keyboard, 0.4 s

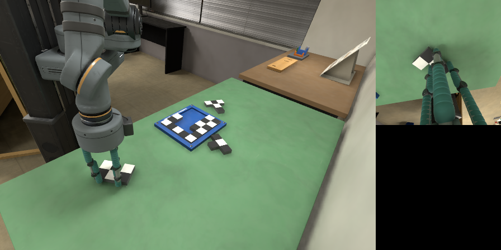R -172 455 346, 0 100 0, -14 0 -99, 46. Base. Camera 478, 6 60 80, 100 -9 0

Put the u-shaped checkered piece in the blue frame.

> r4 x7
